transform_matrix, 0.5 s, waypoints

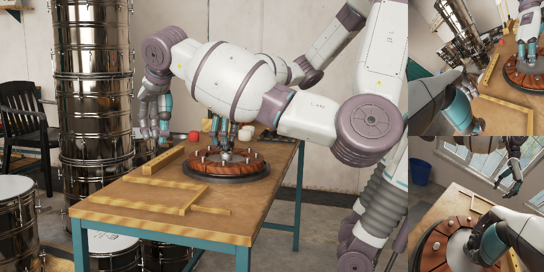R 469 97 91, -1 0 -100, 23 97 0, 37, tips 21 30 153, 34 87 154, 8 88 154. L 571 386 165, 0 0 -100, -76 64 0, 57, tips 21 -19 153, 34 -96 155, 9 -97 155. Camera 103 1283 390, 34 -91 -22, -94 -35 1
right matrix: -0.974 0.226 -0.006 0.469 0.226 0.974 0.001 0.097 0.006 -0.001 -1.000 0.091; gripper: 0.037; thumb: 0.021 0.030 0.153; index: 0.034 0.087 0.154; middle: 0.008 0.088 0.154
left matrix: -0.645 -0.764 0.003 0.571 -0.764 0.645 0.000 0.386 -0.002 -0.002 -1.000 0.165; gripper: 0.057; thumb: 0.021 -0.019 0.153; index: 0.034 -0.096 0.155; middle: 0.009 -0.097 0.155

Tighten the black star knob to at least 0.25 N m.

right matrix: -0.700 0.714 -0.002 0.468 0.714 0.700 -0.001 0.098 0.001 -0.002 -1.000 0.089; gripper: 0.023; thumb: 0.024 0.049 0.148; index: 0.033 0.077 0.152; middle: 0.009 0.078 0.151
left matrix: -0.645 -0.764 0.002 0.571 -0.764 0.645 0.002 0.386 -0.003 -0.001 -1.000 0.165; gripper: 0.056
